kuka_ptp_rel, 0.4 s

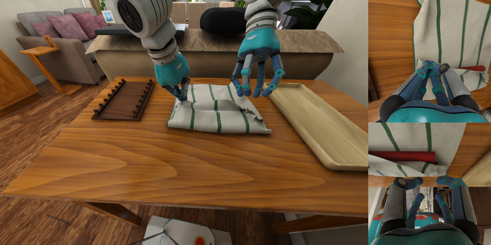R joints 87 20 -94 52 -57 98 -7, 446 -103 85, -58 -6 -81, -49 -77 41, 40, tips 0 -26 123, 26 0 123, 0 27 123, -27 0 123. L joints 108 29 -128 103 -114 25 76, 472 74 38, 29 -22 -93, 75 -56 37, 0, tips 0 5 124, 6 0 128, 0 -6 128, -6 0 127. Torso joints 389. Base. Head 10 45. Camera 158 14 242, 70 12 -71, 17 -98 0

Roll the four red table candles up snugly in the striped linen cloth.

R: PTP_REL {A1 2.28, A2 9.72, A3 0.45, A4 23.20, A5 -6.24, A6 -16.78, A7 12.18}
R: GRIP(24.1)
R: SET_thumb({thumb_x 0.0, thumb_y 7.3, thumb_z -2.5})
R: SET_index({index_x -9.6, index_y 0.0, index_z -3.9})
R: SET_middle({middle_x 0.0, middle_y -8.3, middle_z -3.8})
R: SET_ring({ring_x 9.9, ring_y 0.0, ring_z -3.7})
